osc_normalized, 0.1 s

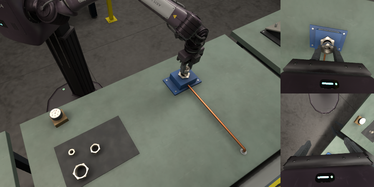R 375 24 1197, 0 0 -100, 0 100 0, 110. L -44 781 953, 0 0 -100, -81 59 0, 37. Base. Camera 598 789 1642, -52 -20 -83, -35 94 0

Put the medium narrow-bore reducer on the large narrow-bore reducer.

[0.000, 0.000, 0.000, 0.000, 0.000, 0.000, -1.00, -0.007, -0.005, -0.021, 0.000, 0.000, 0.000, 1.00, 0.000, 0.000, 0.000]
